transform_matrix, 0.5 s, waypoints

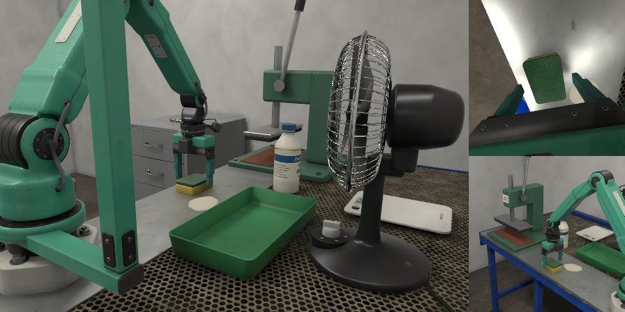R 447 30 737, 0 0 -100, 1 -100 0, 96. Camera -295 -558 1035, 83 51 -24, 53 -85 1
matrix: 1.000 0.007 -0.002 0.447 0.007 -1.000 0.000 0.030 -0.002 0.000 -1.000 0.737; gripper: 0.096

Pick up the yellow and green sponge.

matrix: 1.000 0.008 -0.001 0.446 0.008 -1.000 0.000 0.031 -0.001 0.000 -1.000 0.724
